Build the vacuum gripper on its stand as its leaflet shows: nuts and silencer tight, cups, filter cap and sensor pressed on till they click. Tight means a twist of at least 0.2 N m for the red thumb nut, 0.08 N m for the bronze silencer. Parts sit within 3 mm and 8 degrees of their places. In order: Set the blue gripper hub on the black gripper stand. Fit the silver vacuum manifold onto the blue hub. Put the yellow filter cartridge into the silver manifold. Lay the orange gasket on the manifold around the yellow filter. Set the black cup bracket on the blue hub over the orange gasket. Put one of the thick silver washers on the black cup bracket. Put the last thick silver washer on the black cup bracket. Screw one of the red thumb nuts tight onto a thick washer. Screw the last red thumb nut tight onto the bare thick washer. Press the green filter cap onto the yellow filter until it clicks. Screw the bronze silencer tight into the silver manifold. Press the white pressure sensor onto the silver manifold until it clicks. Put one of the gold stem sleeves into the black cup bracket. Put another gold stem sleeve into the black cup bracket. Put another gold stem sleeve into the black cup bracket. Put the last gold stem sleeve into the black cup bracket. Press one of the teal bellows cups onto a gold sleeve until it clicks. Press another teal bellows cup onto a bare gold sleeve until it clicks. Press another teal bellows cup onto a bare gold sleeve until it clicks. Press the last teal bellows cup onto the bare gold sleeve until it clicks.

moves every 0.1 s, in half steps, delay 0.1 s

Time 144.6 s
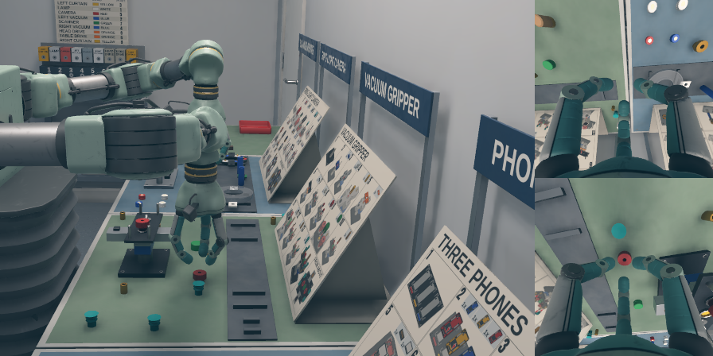C518 R471622507500600500420500559032t500475646i521512647m480512647e456552439 L464599598500600500451500587035t500525647i523487646m478487646e411559640

R496542500
R498538500
R498528498
R498516498
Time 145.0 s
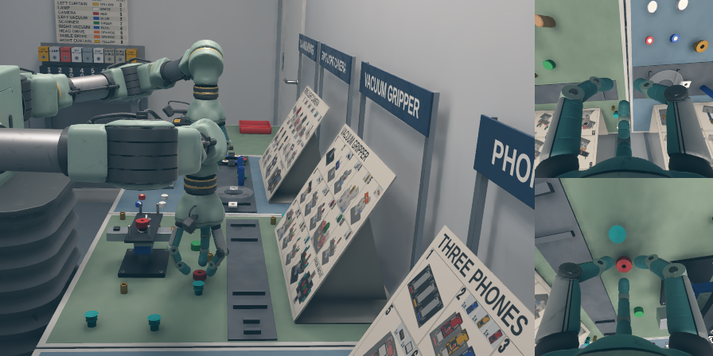C518 R470628507500600500420500559036t500474647i523513647m478513647e456556439 L464599598500600500451500587035t500525647i523487646m478487646e411559640

R498506498500500500500
R498500498
hold
hold
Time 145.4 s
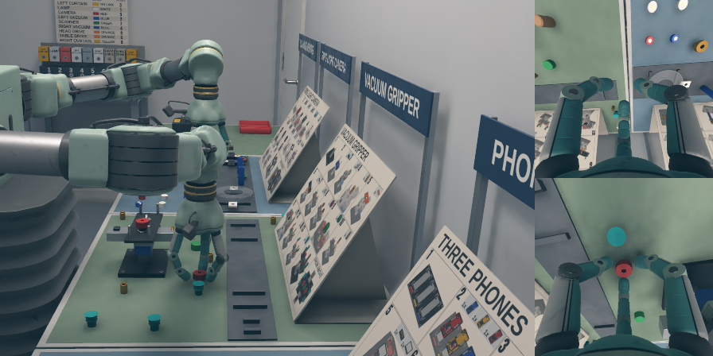C518 R470630507500600500420500559036t500474647i523513647m478513647e456557439 L464599598500600500451500587035t500525647i523487646m478487646e411559640

Rt500505500i495497500m505497500
hold
Rt500505500i495497500m505497500
Rt500505500i494497500m505497500
Rt500505500i494497500m505497500
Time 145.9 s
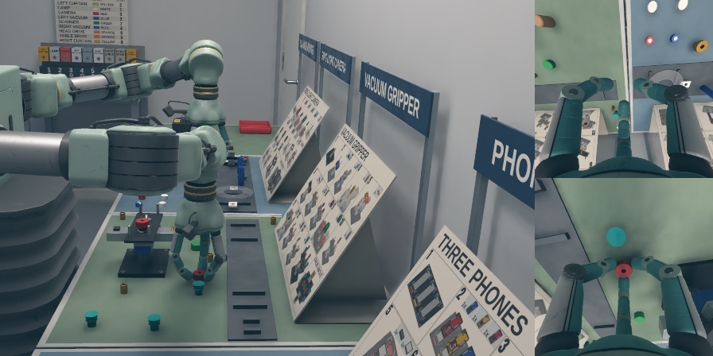C518 R470630507500600500420500559023t500480647i517510647m483510647e456557439 L464599598500600500451500587035t500525647i523487646m478487646e411559640

Rt500499500i497498500m501499500
Rt500504498i494497497m506497497
Rt500508496i489494493m511494494
Rt500512494i485492491m515492491
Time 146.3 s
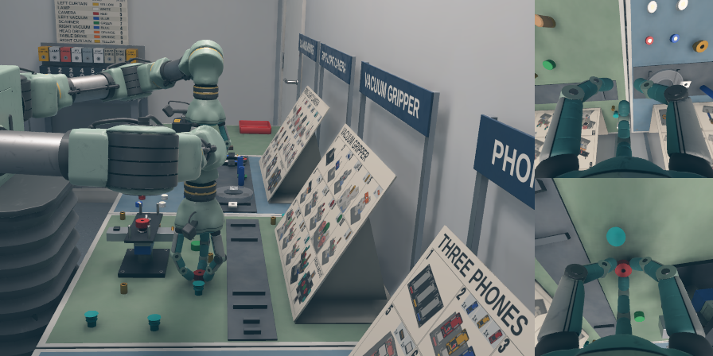C518 R470630507500600500420500559021t500481646i516509647m484509647e456557439 L464599598500600500451500587035t500525647i523487646m478487646e411559640

Rt500511495i486492492m514492492
R498486498500498500500
R498464498500492500500
R498442498500472500500
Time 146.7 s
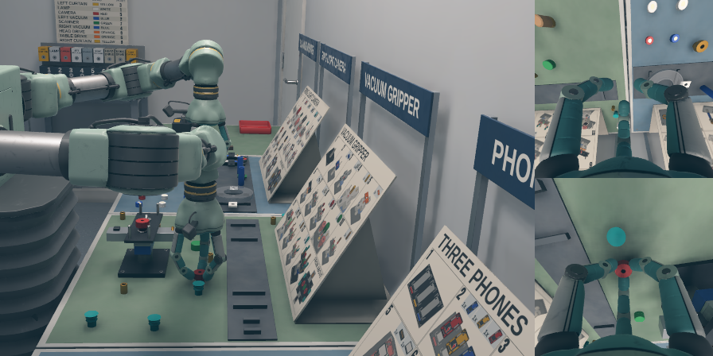C518 R470629507500600500419500559020t500481646i515508647m485509646e456556439 L464599598500600500451500587035t500525647i523487646m478487646e411559640

R496432500500440500500
R492432502500412500500
R488440505500394500500
R484446507500388500500
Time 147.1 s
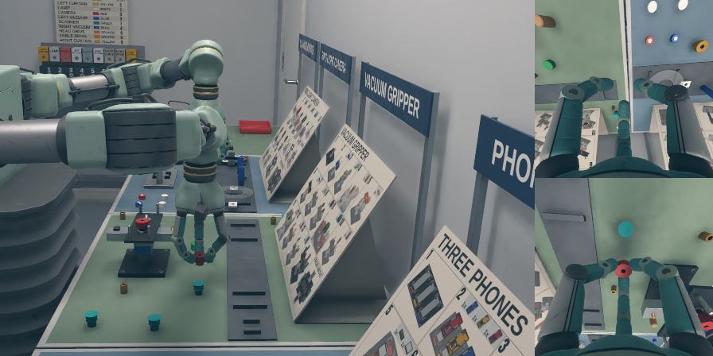C518 R470619508500600500403500525020t500481646i515508647m485509646e456547440 L464599598500600500451500587035t500525647i523487646m478487646e411559640

R483454511500384500500
R481458513500384500500
R477464515500384500500
R475468516500384500500
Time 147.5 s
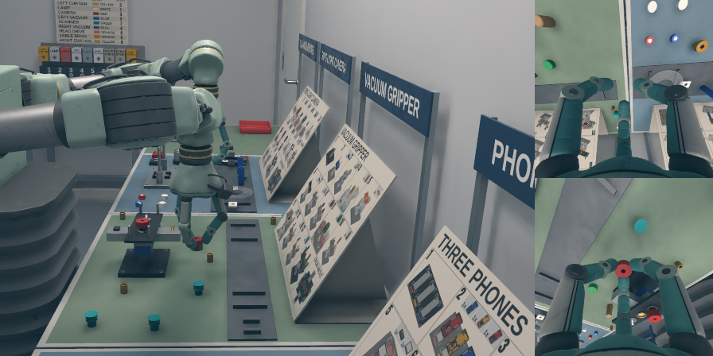C518 R467612510500600500407500464020t500481646i515508647m485509646e455540442 L464599598500600500451500587035t500525647i523487646m478487646e411559640

R473472518500384502500
R473476518500384502500
R473478520502384502500
R471482520502384500500
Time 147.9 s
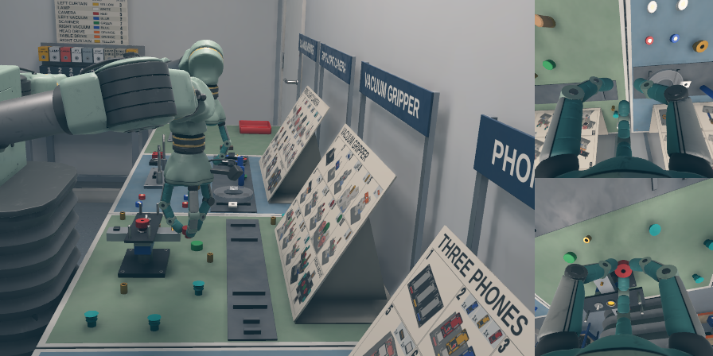C518 R463609513500600499445499416020t500481646i515508647m485509646e454535445 L464599598500600500451500587035t500525647i523487646m478487646e411559640

R471484520502384500500
R471486520500384500500
R471486520500384500500
R471486520500384500500
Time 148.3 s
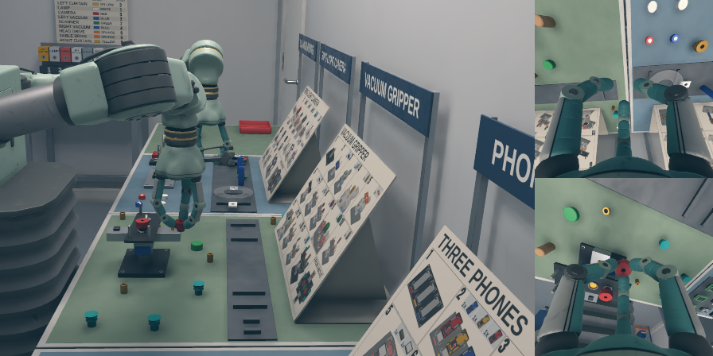C518 R459607516500600500505500400020t500481646i515508647m485509646e453532448 L464599598500600500451500587035t500525647i523487646m478487646e411559640

R471486520502384500500
R469486520502384500500
R469486520502384500500
R469484520500384500500
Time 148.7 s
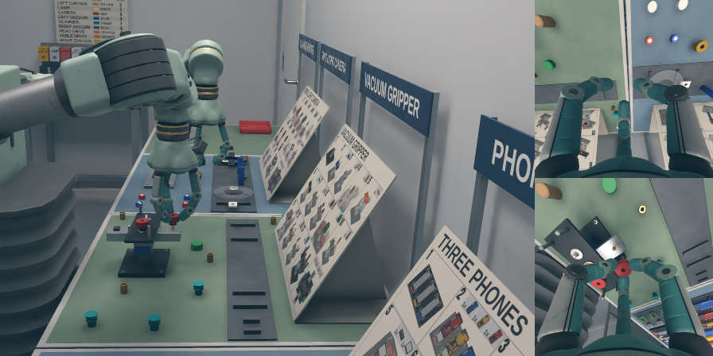C518 R455604520500600500568500427020t500481646i515508647m485509646e453529451 L464599598500600500451500587035t500525647i523487646m478487646e411559640

R469484522500384500500
R469486522500384500500
R467486522500384500500
R465484524500384500500
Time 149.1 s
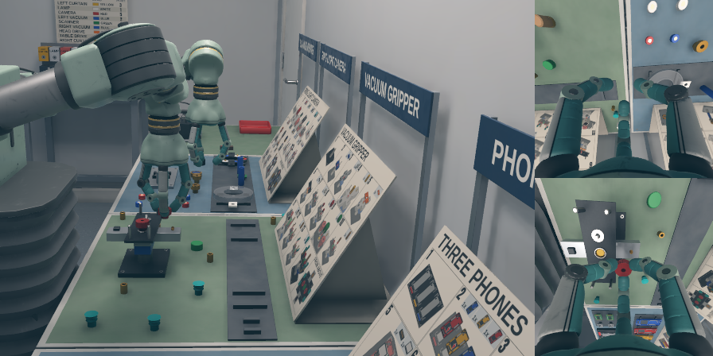C518 R451603523500600500596500472020t500481646i515508647m485509646e452526455 L464599598500600500451500587035t500525647i523487646m478487646e411559640

R463484526500384500500
R462486528500384500500
R458490533500384502500
R460500530500396502500
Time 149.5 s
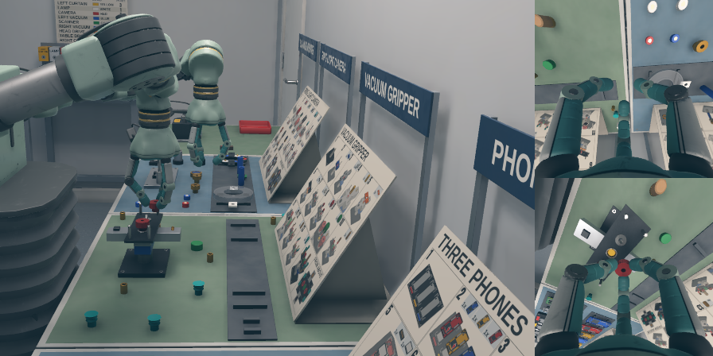C518 R444601529500600500591500541020t500481646i515508647m485509646e450523460 L464599598500600500451500587035t500525647i523487646m478487646e411559640

R465514524500416500500
R477522513502444500500
R486518505
R492508500
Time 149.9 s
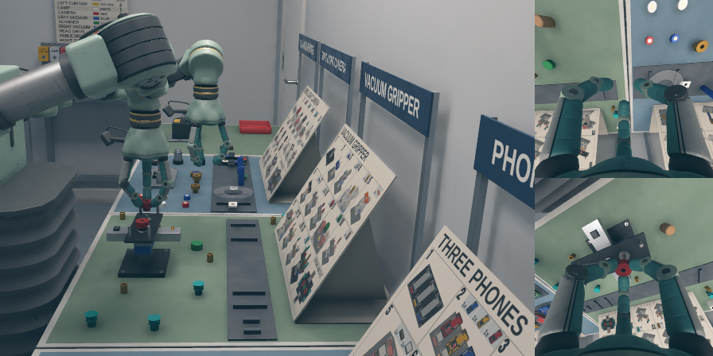C518 R441604531500600500575500566020t500481646i515508647m485509646e451524465 L464599598500600500451500587035t500525647i523487646m478487646e411559640

R496500498500496500500i487492493m513492493
hold
hold
R498498498
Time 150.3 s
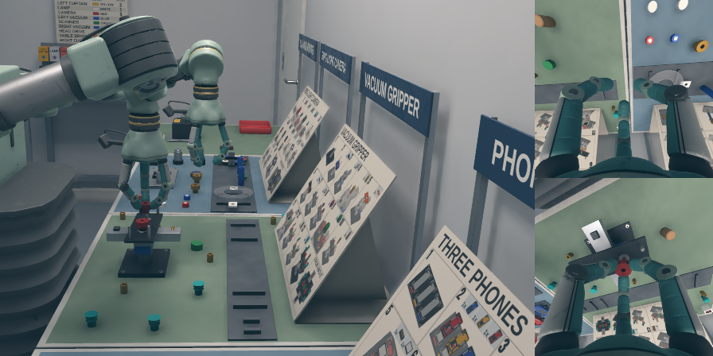C518 R441604532500600500574500568020t500481646i515508647m485508646e451524465 L464599598500600500451500587035t500525647i523487646m478487646e411559640

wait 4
R498500498
R500502498
R502506500
R502510500
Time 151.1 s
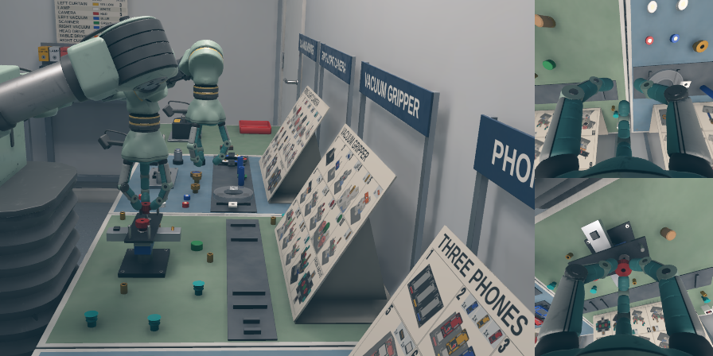C518 R441605532500600500574500568020t500481646i515508647m485508646e451525465 L464599598500600500451500587035t500525647i523487646m478487646e411559640

R500512498
R498512498
R498512496
R498510498
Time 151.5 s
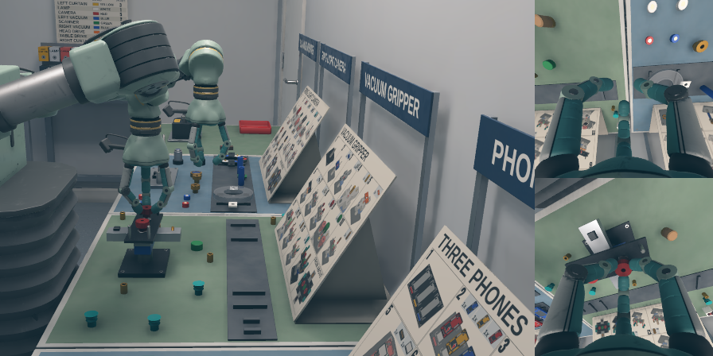C518 R441607532500600500574500568020t500481646i515508647m485508646e451526465 L464599598500600500451500587035t500525647i523487646m478487646e411559640

hold
R498496496
hold
hold
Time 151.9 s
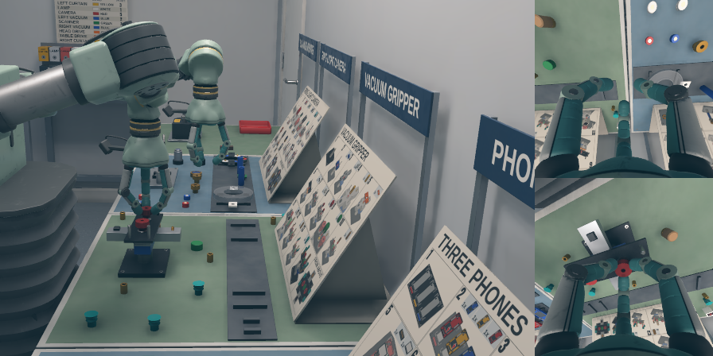C518 R441607532500600500574500568020t500481646i516508647m485508646e451526465 L464599598500600500451500587035t500525647i523487646m478487646e411559640

hold
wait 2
R500498496502544500500
R500498496502588500500
R500498496500626500500i487491493m512491493
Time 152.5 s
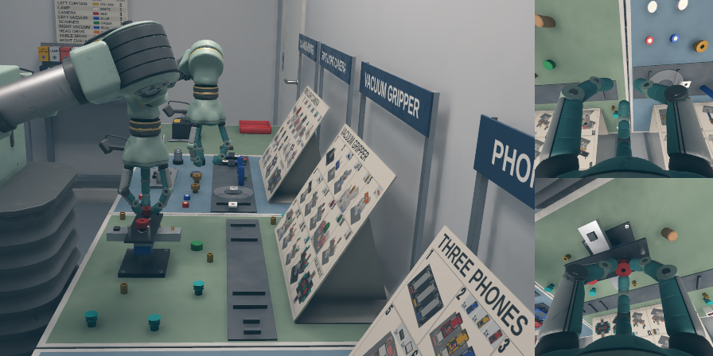C518 R441607532500600500579500561020t500481646i516508647m485509646e451527465 L464599598500600500451500587035t500525647i523487646m478487646e411559640

R498498496500642500500
R498498496500646500500
R498498496500648500500
R498498496500648500500
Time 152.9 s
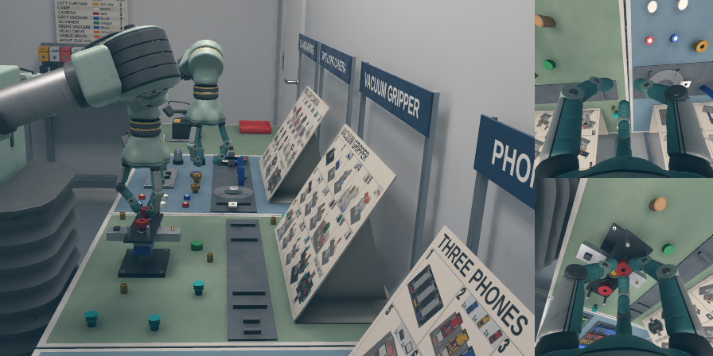C518 R441607532500600500600500492020t500481646i516507647m485508646e452528464 L464599598500600500451500587035t500525647i523487646m478487646e411559640

R496498496500650500500i486493493m511491493
R496498496500650500500
R496498496500648500500
R496498496500648500500
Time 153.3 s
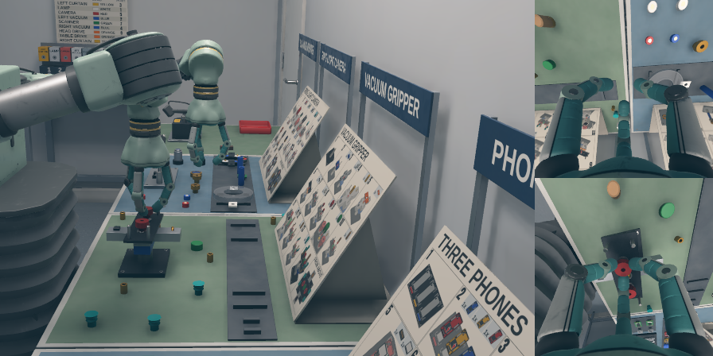C518 R441607531500600500564500423020t500481646i516507647m485508646e453531464 L464599598500600500451500587035t500525647i523487646m478487646e411559640

R496498496500648500500
R496498498500648500500
R496498498500648500500
R496498498500648500500
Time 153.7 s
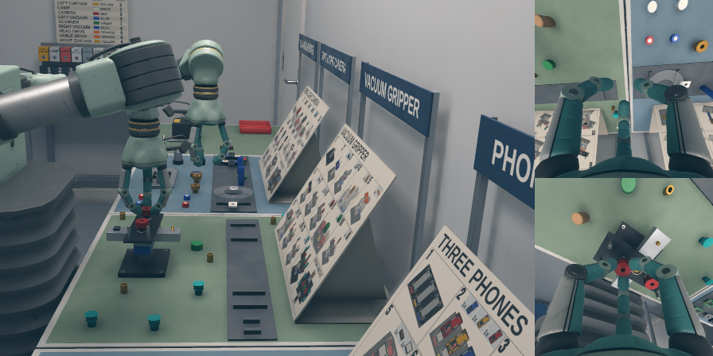C518 R441607531500600500491500400020t500481646i516507647m485508646e454533464 L464599598500600500451500587035t500525647i523487646m478487646e411559640

R496498498500648500500e510534497
R496498500500648500500
R496498500500648500500
R498498500500648500500
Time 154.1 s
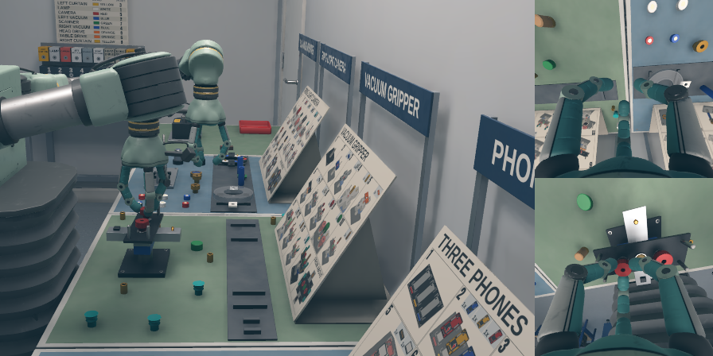C518 R441607531500600500417500445020t500481646i516508646m485508646e455538463 L464599598500600500451500587035t500525647i523487646m478487646e411559640

R498498500500648500500
R498498500500650500500
R498496500500650500500
R498496500500648500500
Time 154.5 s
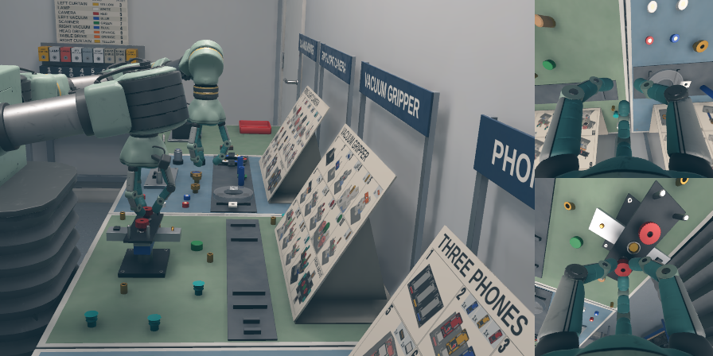C518 R441607532500600500401500511020t500481646i516508646m485508646e456543464 L464599598500600500451500587035t500525647i523487646m478487646e411559640

R500498498500648500500
R500498498502648500500
R500498498502648500500
R500496498500648500500
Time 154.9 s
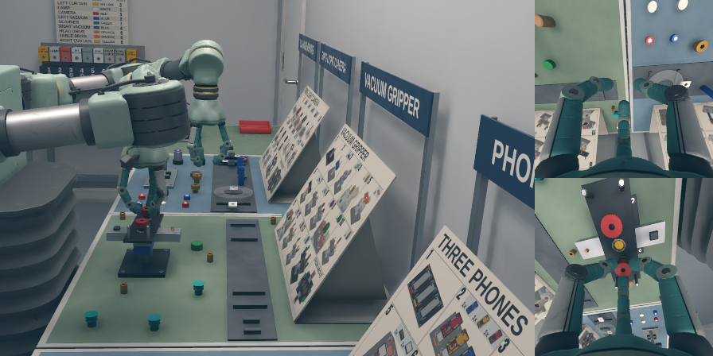C518 R441607532500600500446500584020t500481646i516508646m485508646e457548463 L464599598500600500451500587035t500525647i523487646m478487646e411559640

R500496498500642500500
R500496498500604500500t500512495i487493493m511491494
R498498498500562500500
hold
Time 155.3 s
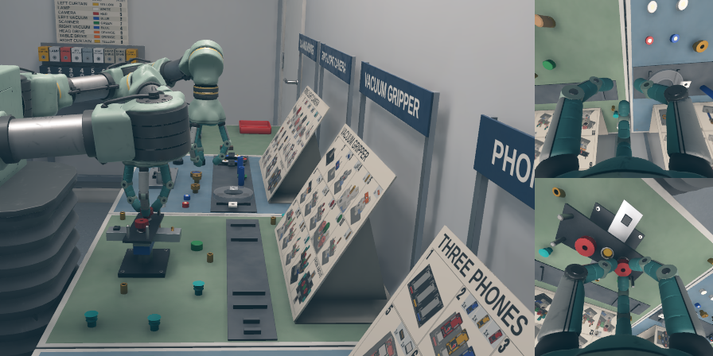C518 R441607532500600500503500600020t500481646i516508646m485508646e458553464 L464599598500600500451500587035t500525647i523487646m478487646e411559640

hold
hold
hold
Rt500506498i494496497m506495497
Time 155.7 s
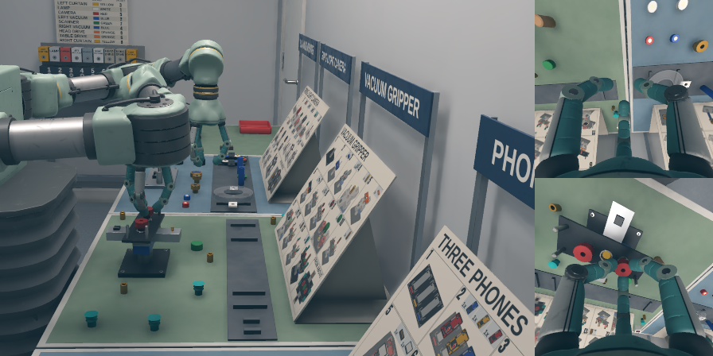C518 R441607532500600500509500600022t500480647i516509647m483509647e458553464 L464599598500600500451500587035t500525647i523487646m478487646e411559640

Rt500501500i500500501m501500500
Rt500499500i501501500m499501500
R498498498500492500500t500497500i502501500m498501500
R498496498500452500500i502501499
R498496498500406500500m499500500
R498496498500366500500t500501500
R498498498502348500500i502501500m499501500
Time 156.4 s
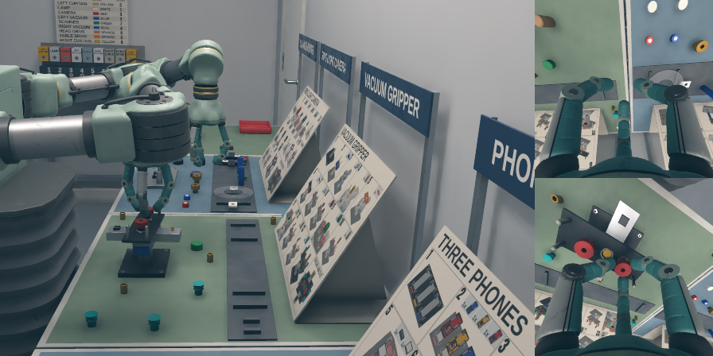C518 R441607532500600500482500598026t500477647i518510646m482509647e457550464 L464599598500600500451500587035t500525647i523487646m478487646e411559640

R498500498502342500500t500500499
R498500496502340500500t500499500
R498498496500340498500m499501500
R498498496500340498500
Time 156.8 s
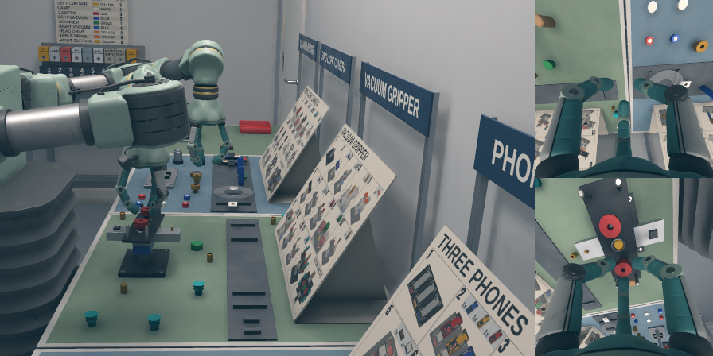C518 R441607532500600500415500552028t500478646i520511646m481510647e456544463 L464599598500600500451500587035t500525647i523487646m478487646e411559640

R498496498500340500500
R498498498500338500500
R498498498500338500500m500501500
R498498498500338500500
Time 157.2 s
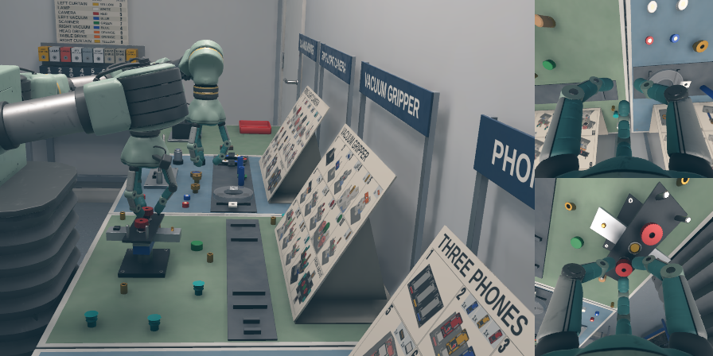C518 R441607532500600500405500470029t500477647i520511646m480511647e455538464 L464599598500600500451500587035t500525647i523487646m478487646e411559640

R498496498500340500500
R498496498500340500500
R498496498502340500500
R498498496502338500500
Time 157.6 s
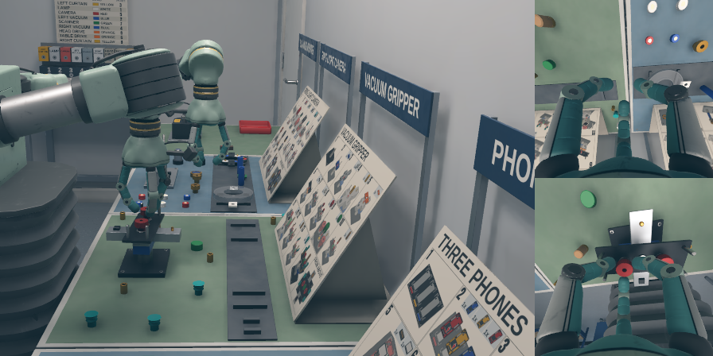C518 R441607532500600500461500408029t500477647i520511646m481511647e454533464 L464599598500600500451500587035t500525647i523487646m478487646e411559640

R498498498502338500500
R498498496500338500500
R498498498500340500500
R498498498500340500500
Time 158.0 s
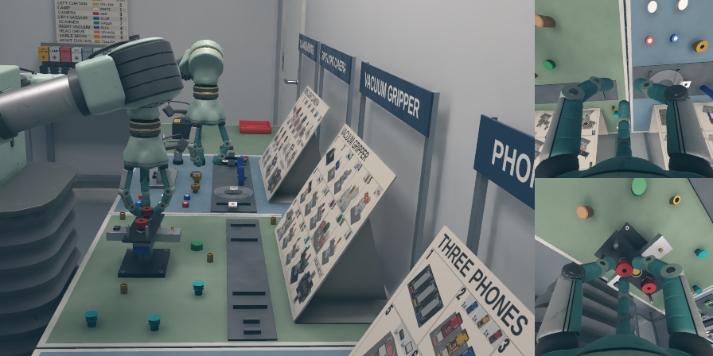C518 R441607532500600500545500411029t500477647i520511646m481511647e453530465 L464599598500600500451500587035t500525647i523487646m478487646e411559640

R498498498500340500500
R498498498500338500500
R498496498500338500500
R500498498500338500500
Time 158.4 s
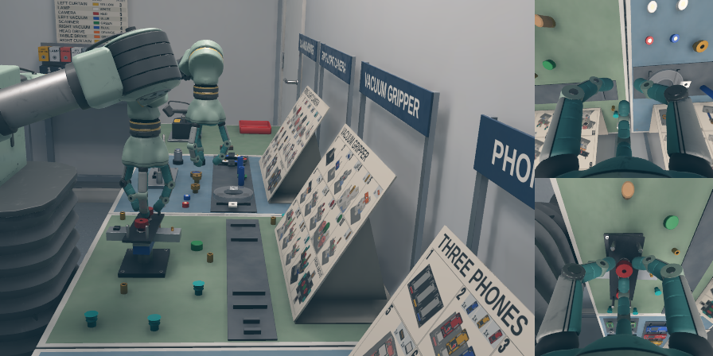C518 R441607532500600500597500475029t500477647i520511646m481511647e452528466 L464599598500600500451500587035t500525647i523487646m478487646e411559640

R498498498502340500500
R498500498502340500500
R498500498500340500500
R498502498500346500500
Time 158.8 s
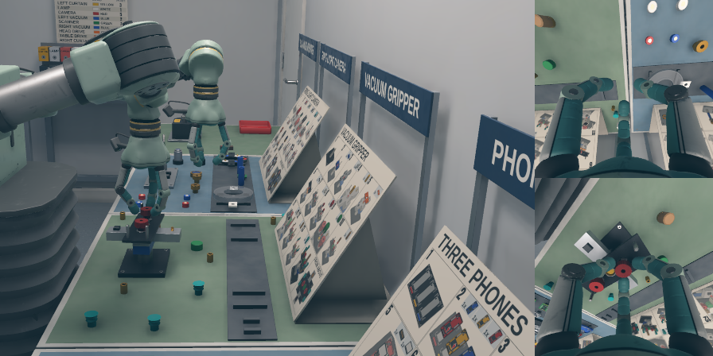C518 R441607532500600500582500557029t500477647i520511646m481511647e451526466 L464599598500600500451500587035t500525647i523487646m478487646e411559640

R498502498500386500500
hold
Ri501501501
R498498496500492500500
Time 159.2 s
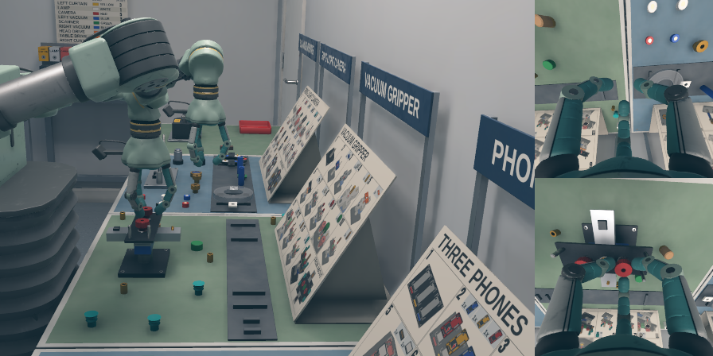C518 R441608532500600500536500593028t500477647i519510646m481511647e451525466 L464599598500600500451500587035t500525647i523487646m478487646e411559640

hold
hold
R498498498
Rt500505500i495497500m505497500
hold
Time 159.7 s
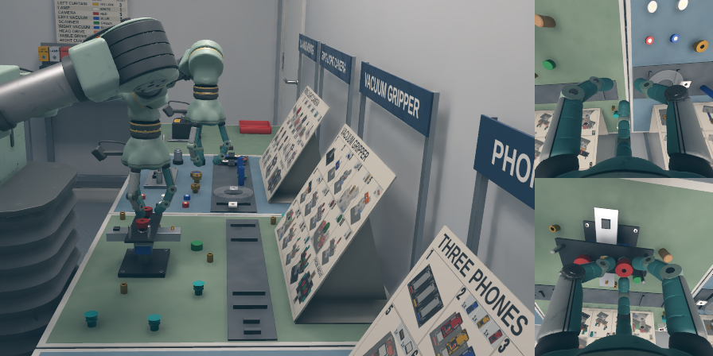C518 R441608532500600500534500594028t500478647i519511647m481511647e451525466 L464599598500600500451500587035t500525647i523487646m478487646e411559640

Rt500505500i495497500
Rt500500499i499500499m505497499
R498498498500524500500t500505498i493496497m505497498
R498498498500568500500t500510496i488493494m510494495
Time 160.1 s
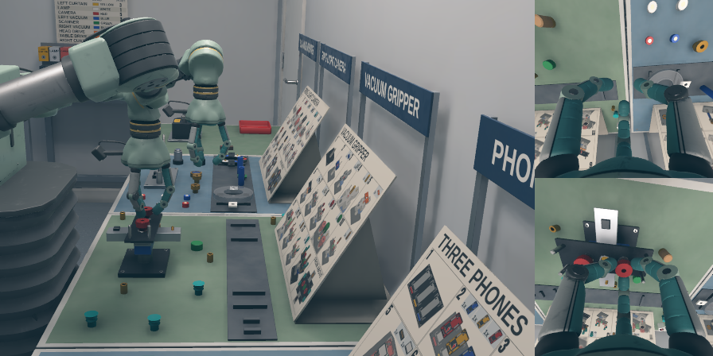C518 R441608532500600500535500594023t500479647i517510648m485509647e451525466 L464599598500600500451500587035t500525647i523487646m478487646e411559640

R498498498500610500500
R498498498500636498500m509494495
R498498498500646498500
R498498498500648500500t500510496i487493494m510493494e508520498
